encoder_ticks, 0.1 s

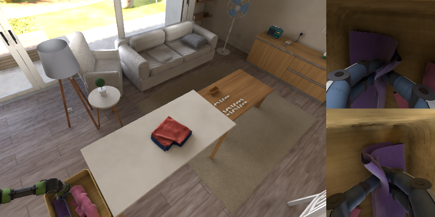R joints -13 10 56 -4 -50 -165, 444 -132 727, -40 1 -92, -92 0 40, 0, tips 0 -9 146, 12 5 148, -12 6 148. L joints -13 9 57 -6 -48 -164, 453 133 728, -36 0 -93, 93 0 -36, 0, tips 0 6 146, 12 -6 147, -12 -8 148. Torso joints 756. Base. Camera 752 -548 2140, 44 50 -75, 79 -62 5
1903,2159,2687,1999,1479,175,0,0,-9,146,12,5,148,-12,6,148,1901,2152,2700,1984,1501,180,0,0,6,146,12,-6,147,-12,-8,148,756,0,0,2048

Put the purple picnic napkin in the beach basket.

1907,2204,2607,1999,1490,172,0,0,8,138,12,-10,141,-12,-10,141,1905,2175,2657,1982,1523,178,0,0,-11,137,12,8,141,-12,8,141,756,0,0,2048
